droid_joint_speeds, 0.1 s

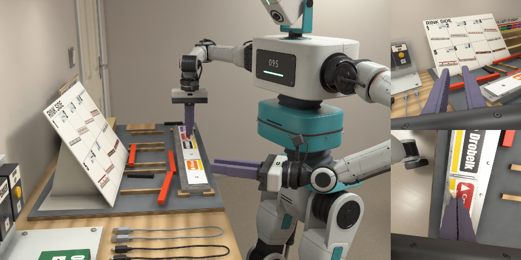R joints 88 84 -92 140 -94 88 -13, 292 -315 52, 2 -1 -100, 93 -36 2, 0. L joints 0 82 -36 119 -133 -28 15, 465 213 130, 70 -72 0, -72 -70 0, 24. Torso joints 400. Base. Camera 972 1128 531, -42 -86 -28, -90 44 -1

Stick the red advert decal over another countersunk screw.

[-0.11, -0.01, -0.07, -0.06, -0.12, -0.11, -0.04, 1.00, 0.05, -0.04, -0.01, 0.00, -0.04, 0.06, 0.04, 0.81, -0.003, 0.000, 0.000, 0.00]
